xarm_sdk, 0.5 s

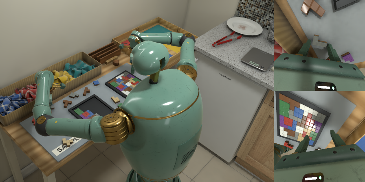R 499 -319 93, 0 0 -100, 61 -79 0, 72. L 606 224 30, 0 0 -100, -83 56 0, 56. Base. Camera -439 812 1215, 46 -59 -67, -73 -67 9
right.set_servo_cartesian([498.5, -319.4, 93.0, -180.0, 0.2, 37.7])
right.set_gripper_position(555)
left.set_servo_cartesian([605.7, 224.3, 30.0, -179.9, -0.2, -124.0])
left.set_gripper_position(433)
base.move(0.0, 0.0, 0.0)

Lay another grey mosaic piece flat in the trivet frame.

right.set_servo_cartesian([498.6, -319.6, 92.9, -180.0, 0.2, 37.7])
left.set_servo_cartesian([605.6, 224.4, 30.5, -180.0, -0.2, -123.7])
left.set_gripper_position(387)
base.move(0.2, 0.2, 0.0)
